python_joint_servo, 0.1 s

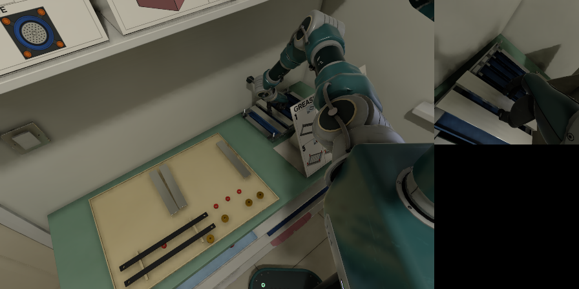R joints 45 97 -111 73 -101 49 -45, 74 -733 900, 0 1 -100, -80 -61 0, 29, tips 15 26 124, 24 70 125, 6 71 125, -10 43 56, -22 41 51. Torso joints 849. Base. Camera 259 112 1649, 8 -65 -76, -100 -4 -7
arm.servo_j([0.788, 1.695, -1.941, 1.266, -1.763, 0.863, -0.791])
arm.gripper.move(0.029)
arm.move_thumb(0.015, 0.026, 0.124)
arm.move_index(0.024, 0.070, 0.125)
arm.move_middle(0.006, 0.071, 0.125)
arm.move_ring(-0.010, 0.043, 0.056)
arm.move_little(-0.022, 0.041, 0.051)
torso.move(0.849)
base.move(0.000, 0.000, 0.000)

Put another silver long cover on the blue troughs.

arm.servo_j([0.777, 1.673, -1.954, 1.247, -1.755, 0.845, -0.781])
arm.gripper.move(0.015)
arm.move_thumb(0.016, 0.040, 0.120)
arm.move_index(0.023, 0.062, 0.123)
arm.move_middle(0.005, 0.064, 0.124)
arm.move_ring(-0.010, 0.043, 0.055)
